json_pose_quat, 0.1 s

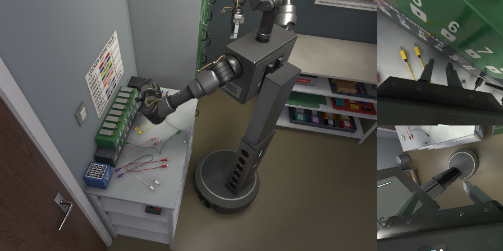R 317 -140 480, -34 44 -83, 59 -59 -55, 110. L 497 466 81, 34 39 -86, 84 -53 9, 31. Base. Camera -506 1050 1348, 44 -46 -77, -68 -73 5
{"right": {"position": [0.317, -0.140, 0.480], "rotation": [0.278, -0.888, -0.357, 0.082], "gripper": 0.110}, "left": {"position": [0.497, 0.466, 0.081], "rotation": [0.087, -0.838, -0.477, -0.251], "gripper": 0.031}, "base": [0.000, 0.000, 0.000]}

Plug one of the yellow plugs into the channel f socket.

{"right": {"position": [0.317, -0.141, 0.480]}, "left": {"position": [0.465, 0.504, 0.075], "rotation": [0.089, -0.803, -0.534, -0.249]}}
